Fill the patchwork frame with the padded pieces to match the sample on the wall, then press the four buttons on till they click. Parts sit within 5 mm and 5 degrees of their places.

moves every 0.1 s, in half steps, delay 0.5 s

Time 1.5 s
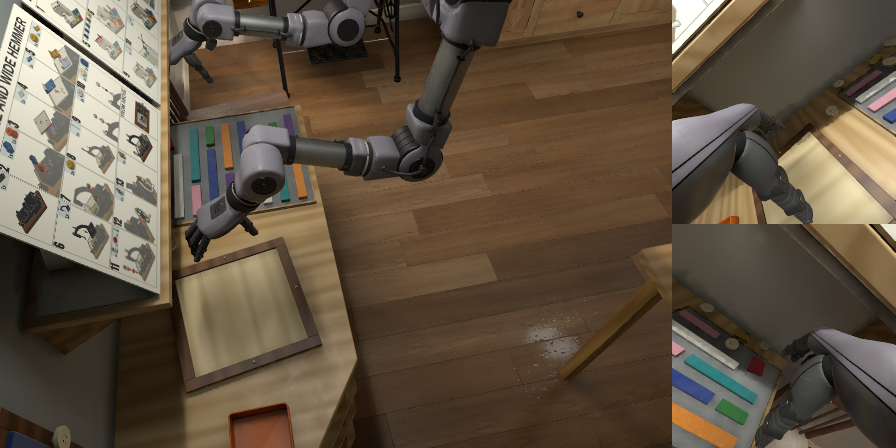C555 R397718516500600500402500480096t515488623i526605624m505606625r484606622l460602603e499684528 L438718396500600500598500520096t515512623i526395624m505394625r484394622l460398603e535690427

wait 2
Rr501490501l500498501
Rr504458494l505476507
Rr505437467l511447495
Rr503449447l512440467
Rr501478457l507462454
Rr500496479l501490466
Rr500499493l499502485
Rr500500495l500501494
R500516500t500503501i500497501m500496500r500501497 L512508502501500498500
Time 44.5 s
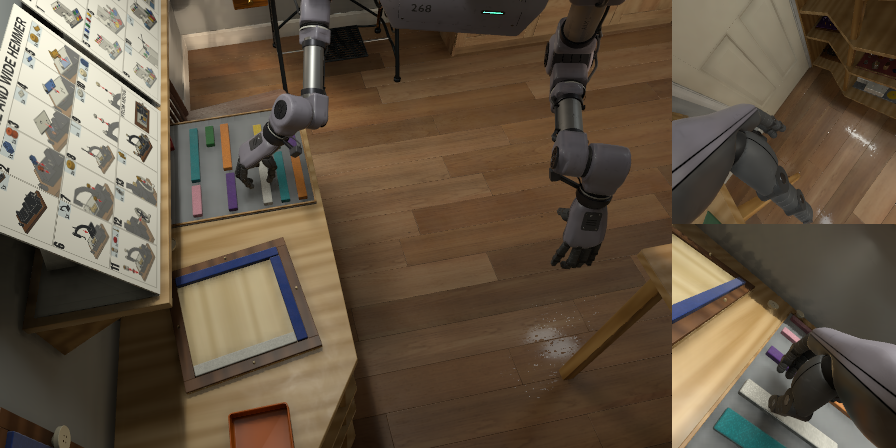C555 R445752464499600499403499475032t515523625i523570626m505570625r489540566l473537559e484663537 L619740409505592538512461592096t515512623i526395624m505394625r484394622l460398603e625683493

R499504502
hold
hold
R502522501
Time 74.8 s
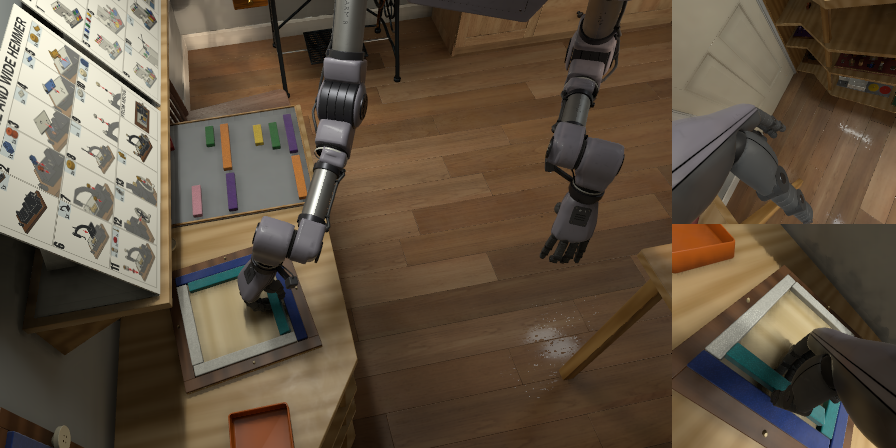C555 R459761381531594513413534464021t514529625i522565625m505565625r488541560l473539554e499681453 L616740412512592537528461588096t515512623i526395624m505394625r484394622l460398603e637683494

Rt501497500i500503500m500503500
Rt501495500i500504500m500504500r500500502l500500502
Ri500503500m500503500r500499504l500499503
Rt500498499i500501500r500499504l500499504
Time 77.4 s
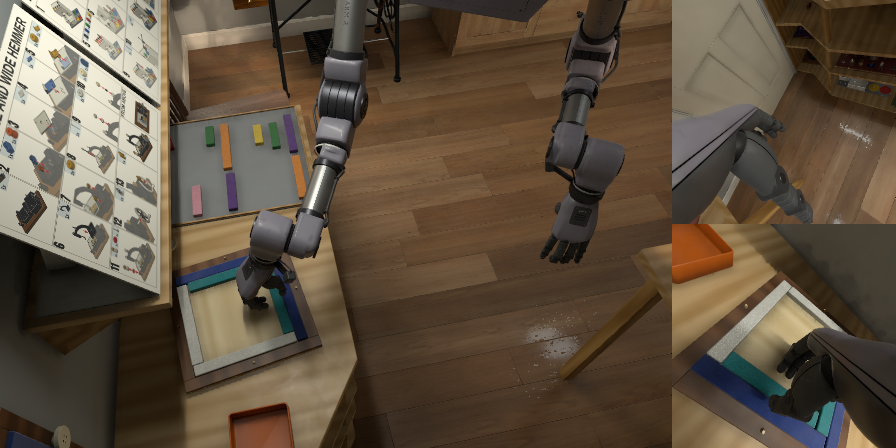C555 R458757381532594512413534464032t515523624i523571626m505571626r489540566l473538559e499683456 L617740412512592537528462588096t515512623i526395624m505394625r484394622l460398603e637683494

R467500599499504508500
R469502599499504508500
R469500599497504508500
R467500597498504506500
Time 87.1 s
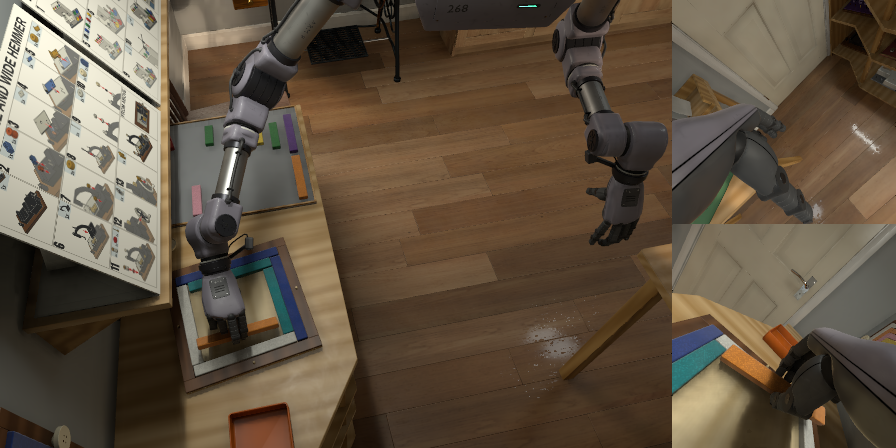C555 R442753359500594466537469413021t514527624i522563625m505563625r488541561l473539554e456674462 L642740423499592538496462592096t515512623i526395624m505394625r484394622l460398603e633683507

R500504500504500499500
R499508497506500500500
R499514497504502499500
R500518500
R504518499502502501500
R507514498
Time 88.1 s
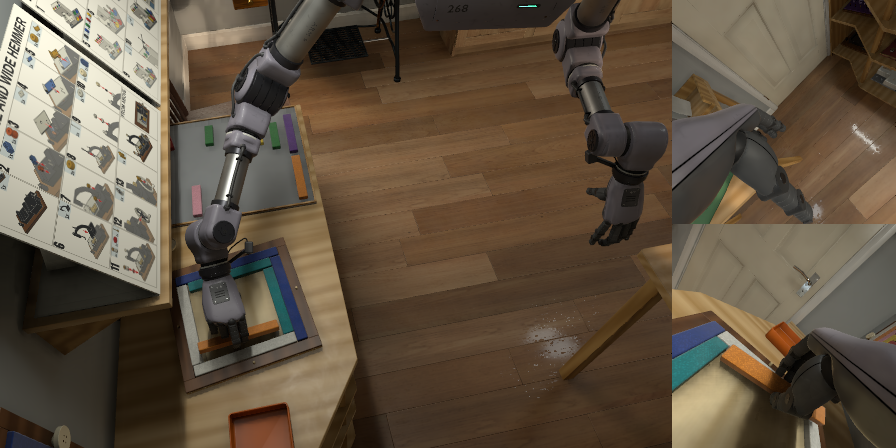C555 R442756359501595469537471412021t514527624i522563625m505563625r488541561l473539554e458675458 L642740423499592538496462592096t515512623i526395624m505394625r484394622l460398603e633683507

R496512499505498487500
R497508497504498489500t502505499i500498500m500498500r500500499
Rt500502500i500499500m500499500r500500499
R498502499t499500500i500501500m500501500r500500501
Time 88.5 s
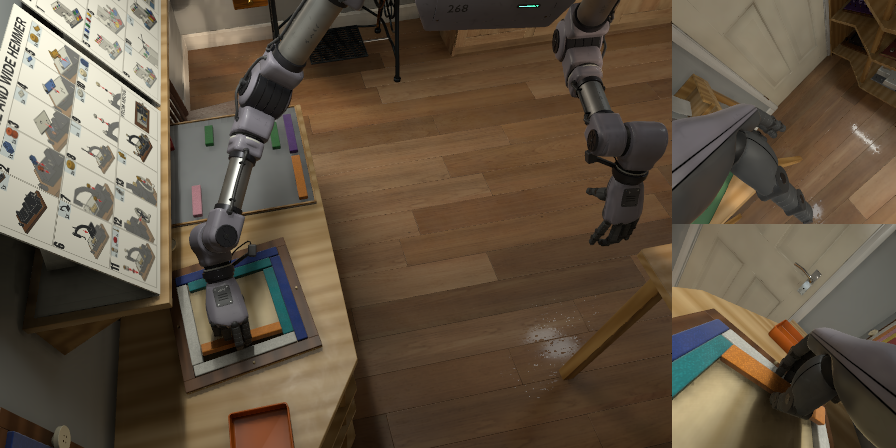C555 R444759359501595470536472411021t514527624i522563625m505563625r488541561l473539554e459677457 L642740423499592538496461592096t515512623i526395624m505394625r484394622l460398603e633683507

Rt499500500i500502500r500500501
Rt500500499m500502500
Rt500499500i500503500m500502500
Rt500497500i500505500m500505500
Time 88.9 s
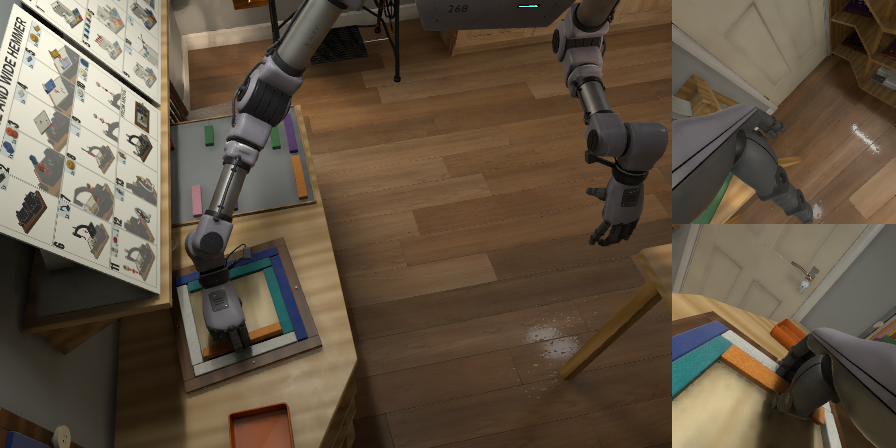C555 R443761358510596473534471410020t514527624i522562625m505563625r488541560l473539554e459676451 L642740423499592538496462592096t515512623i526395624m505394625r484394622l460398603e633683507

R501500498t500495500i501509500m500509500r500500501l500500502
Rt501495500i501510501m500509501r500499503l500499503
Rt501495500i501511501m500508501r500499504l500499504
R501500498i500502500m500501500
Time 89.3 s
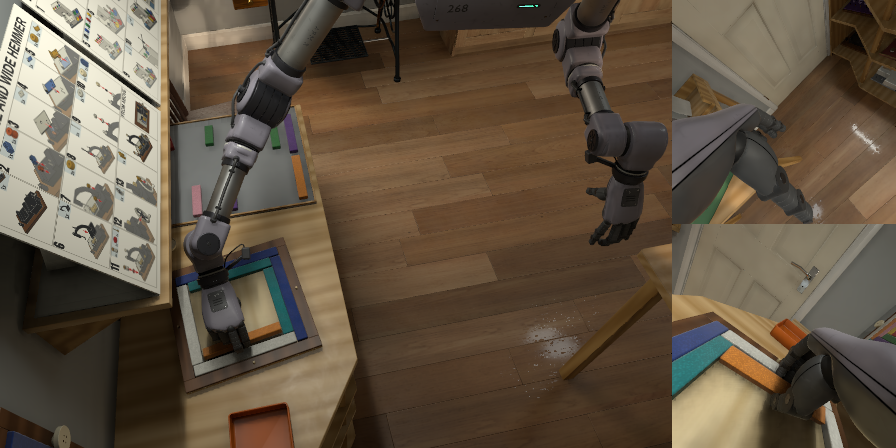C555 R443761358511596473534471410022t514525624i522562625m505563625r488541561l473539554e459675450 L642740423499592538496461592096t515512623i526395624m505394625r484394622l460398603e633683507

R506498489t501498500i500498500m500498500r500500502l500500502
R509496480
R507498479t501500500r500500501
R504498489t500502500m500499500
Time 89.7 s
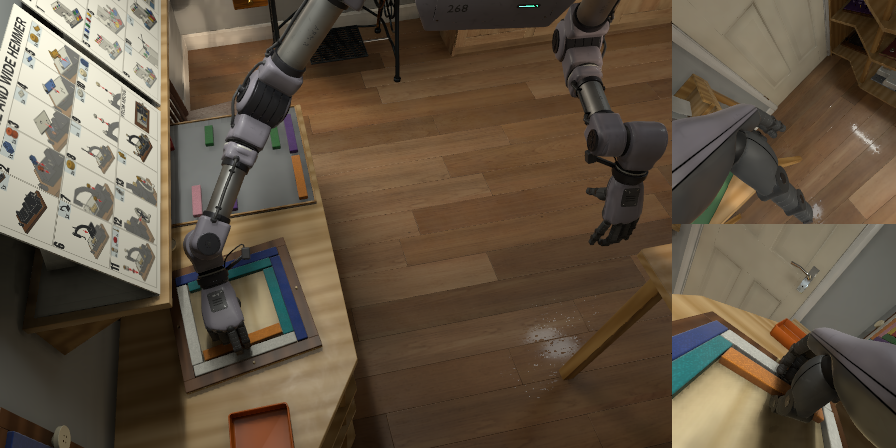C555 R443761358510596473534471410033t514522624i523570625m505571625r489541562l473538556e459675450 L642740423499592538496461592096t515512623i526395624m505394625r484394622l460398603e633683507

R497500508t500504500
R493498521t499505500
R493486519t500504500
R496478511
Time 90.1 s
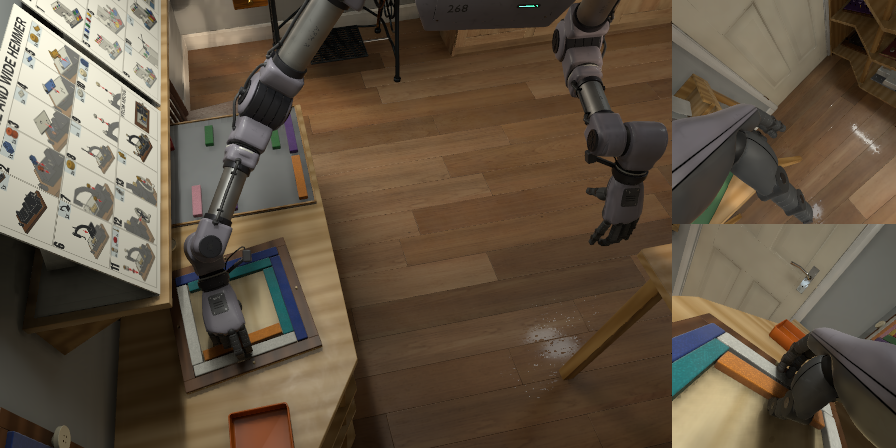C555 R444760356511596473534471410037t515519624i523571625m505571625r489540565l473538559e460676448 L642740423499592538496462592096t515512623i526395624m505394625r484394622l460398603e633683507

R499484504
hold
hold
hold
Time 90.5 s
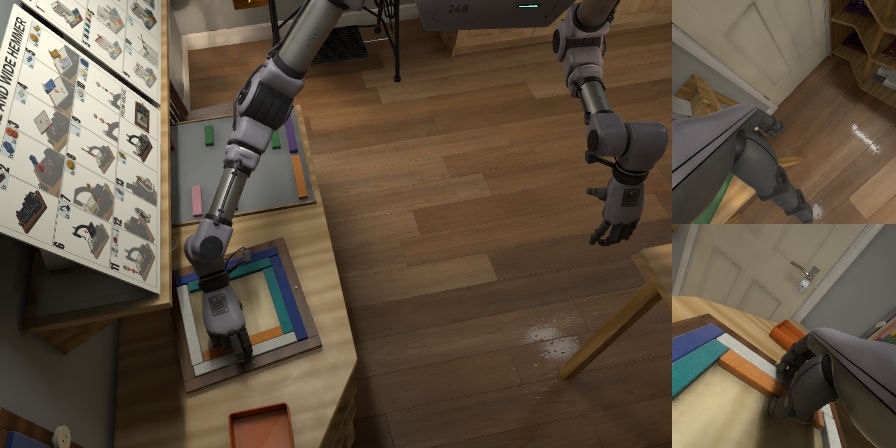C555 R444760357510596473534471410034t515522624i523571625m505570625r489540566l473538559e460676449 L642740423499592538496462592096t515512623i526395624m505394625r484394622l460398603e633683507

hold
hold
R504488512506504502500
R510476527513510505500
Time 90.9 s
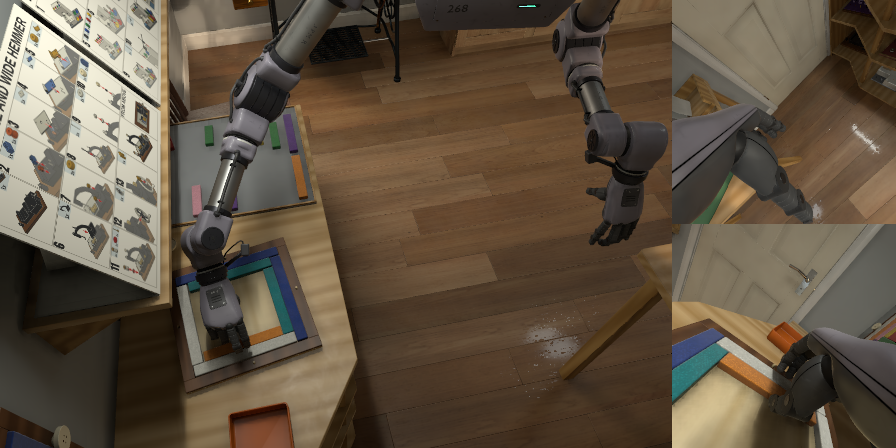C555 R443757358510596473534471410032t515523624i523571625m505570625r489540566l473538559e458675453 L642740423499592538496462592096t515512623i526395624m505394625r484394622l460398603e634683507

R517478542521516506500
R522484552527520508500
R526492558528524506500
R526496564526526505500
R525500573524528504500
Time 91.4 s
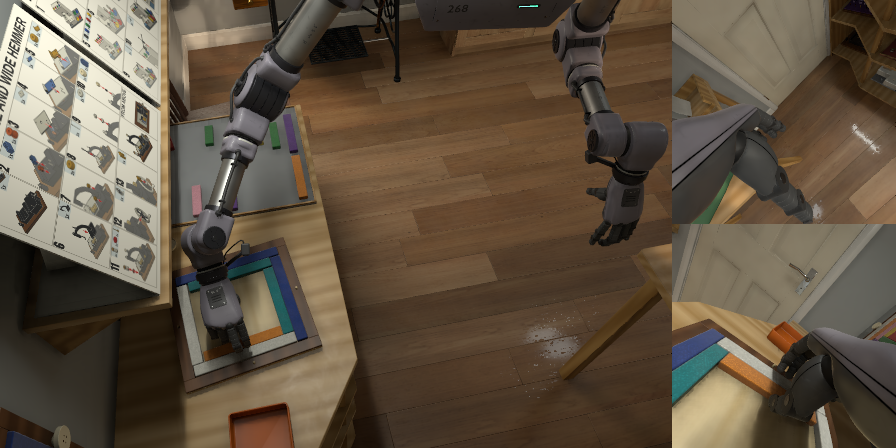C555 R443756359509596475533473409032t515523624i523571625m505570625r489540566l473538559e457675456 L642740423499592538496462592096t515512623i526395624m505394625r484394622l460398603e633683507

R527500580523530502500
R530500587519534500500
R533500592515534501500
R533502599506534500500
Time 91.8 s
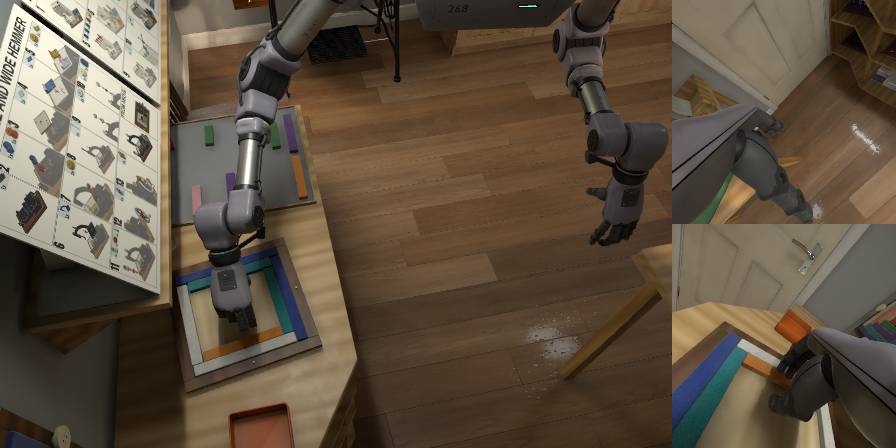C555 R448752371503600492520492402032t515523624i523571625m505570625r489540566l473538559e458676471 L642740423499592538496461592096t515512623i526395624m505394625r484394622l460398603e634683507

R533502603500536500500
R534502601494536500500
R535502598489536502500
R530502587483532507500
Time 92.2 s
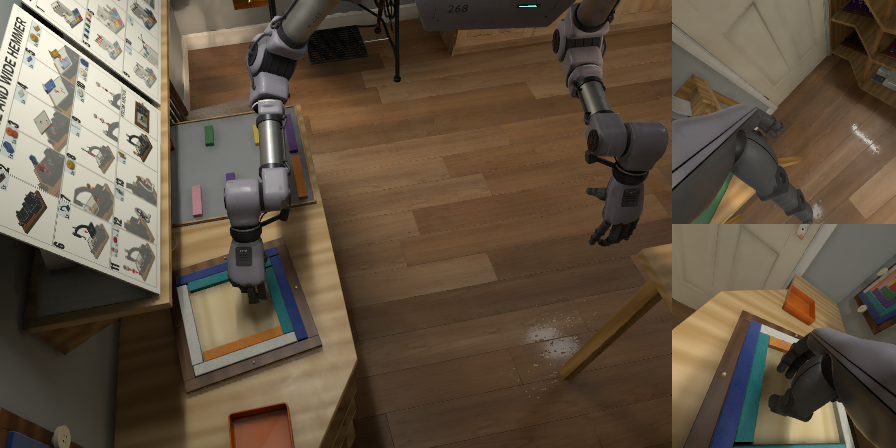C555 R453752389501600509497509400032t515523624i523571625m505570625r489540566l473538559e461675485 L642740423499592538496461592096t515512623i526395624m505394625r484394622l460398603e634683507

R525504577482526508500
R521504561485520507500
R515504541487514506500
R508504520
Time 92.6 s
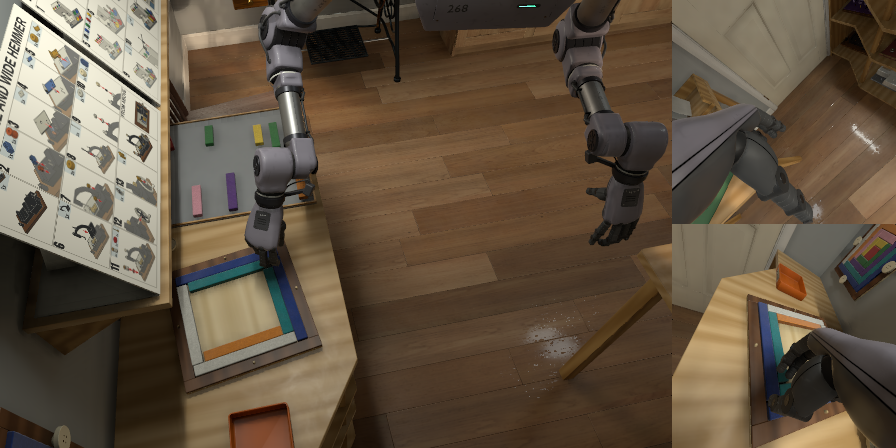C555 R461752411503600509471509405032t515523624i523571625m505570625r489540566l473538559e467671505 L642740423499592539496461592096t515512623i526395624m505394625r484394622l460398603e634683507

R502502507
R500500500
hold
B500500499
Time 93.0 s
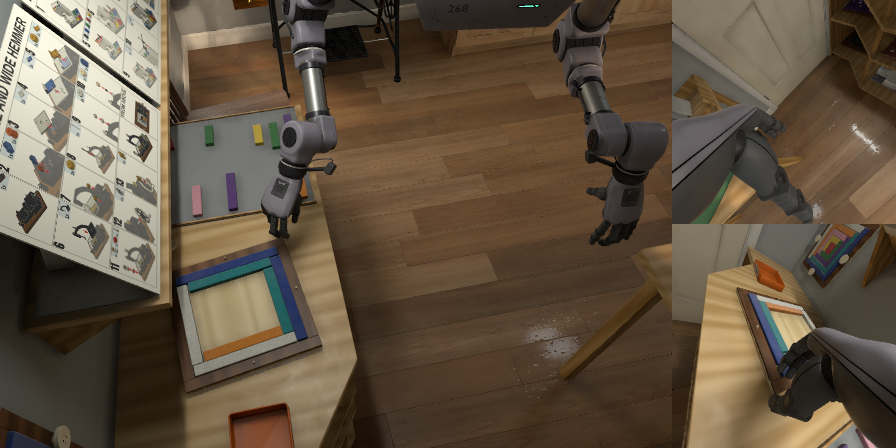C555 R466752427498600497452496413032t515523624i523571625m505570625r489540566l473538559e479665521 L642740423499592539496461592096t515512623i526395624m505394625r484394622l460398603e633683507

B503500492
B508500479
B514499464
B519498452
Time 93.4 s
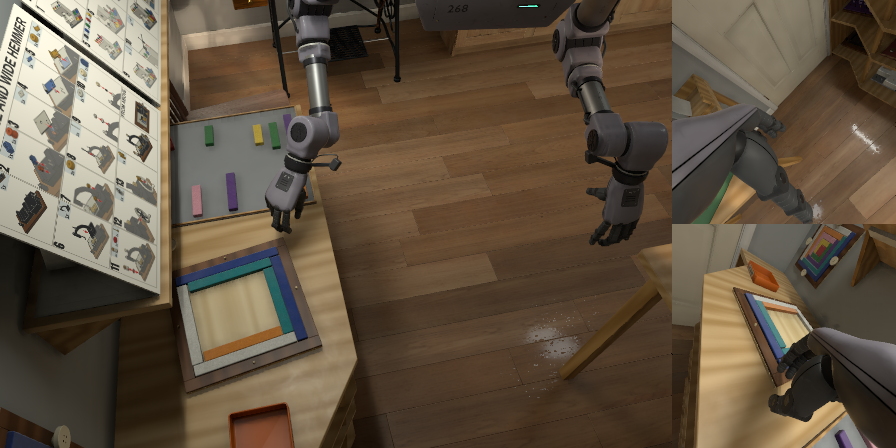C555 R467752429496600494449493414032t515523624i523571625m505570625r489540566l473538559e481664523 L642740423499592538496462592096t515512623i526395624m505394625r484394622l460398603e633683507

B522498442
B525498433
B527498430
B527497430
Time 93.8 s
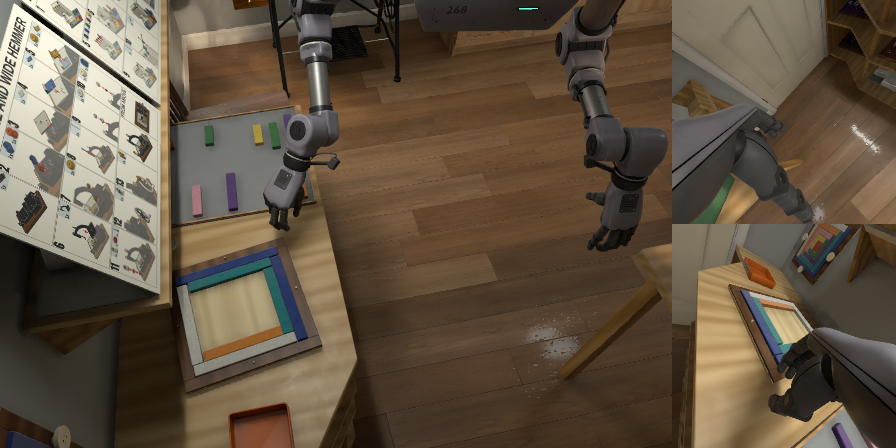C555 R465752432496600494446493416032t515523624i523571625m505570625r489540566l473538559e483664524 L639740417500592539500461592096t515512623i526395624m505394625r484394622l460398603e634683503

B526497431
B524498436
B520499446
B516499457
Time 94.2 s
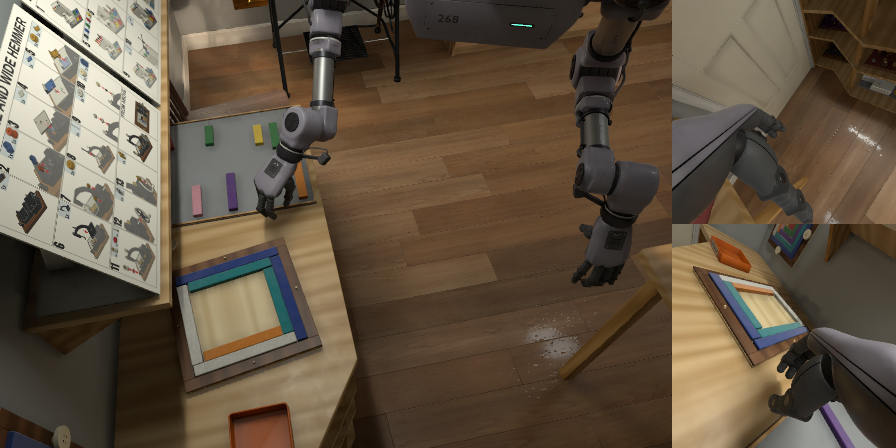C555 R458752441495600495431493428032t515523624i523571625m505570625r489540566l473538559e491664528 L626740394508592538517461591096t515512623i526395624m505394625r484394622l460398603e637684481

B511499471
B505499486
hold
hold
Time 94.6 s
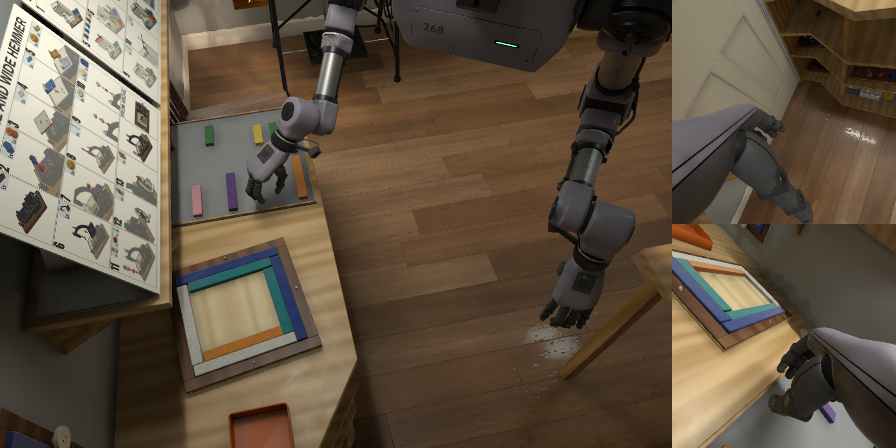C555 R451752452494600496418493443032t515523624i523571625m505570625r489540566l473538559e502664531 L607740373515592536535461585096t515512623i526395624m505394625r484394622l460398603e635684455

hold
hold
hold
R514500514501508498500
